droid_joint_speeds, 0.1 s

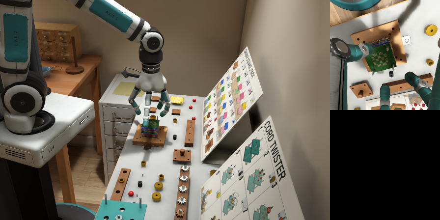R joints -33 0 125 0 55 1, 388 215 108, 0 0 -100, 85 53 0, 69, tips 0 -42 147, 113 -36 129, 24 34 146, -25 34 147, -112 -37 130. Torso joints 540. Base. Camera 748 -686 658, -28 82 -49, 94 34 3

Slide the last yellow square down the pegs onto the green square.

[-0.29, 0.21, -0.29, -0.01, 0.07, 0.38, 0.56, 0.000, 0.000, 0.000, 0.000, 0.000, 0.000, 0.000, 0.000, 0.000, 0.000, 0.000, 0.000, 0.000, 0.000, 0.000, 0.000, 0.000, 0.000, 0.00]
